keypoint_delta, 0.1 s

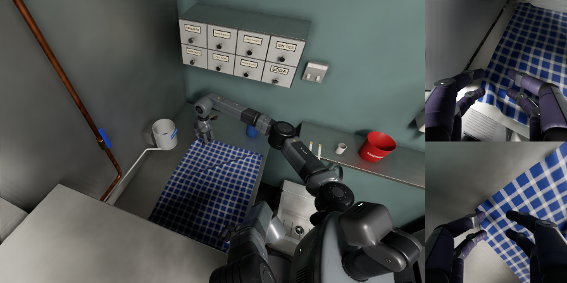R -39 1027 871, 0 100 0, 55 0 -84, 40, tips 22 -30 176, 22 29 176, -22 29 176, -22 -30 176. L 67 1017 248, -61 79 -3, -3 2 100, 44, tips 22 32 176, 22 -31 176, -22 -32 176, -22 32 176. Camera 1078, 1 77 64, 100 -1 0

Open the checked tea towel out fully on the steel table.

R500513499498501505503501497t500500501i500500500m500500500r500500500 L500500500500500505500500496t500500500i500500500m500500500r500500501
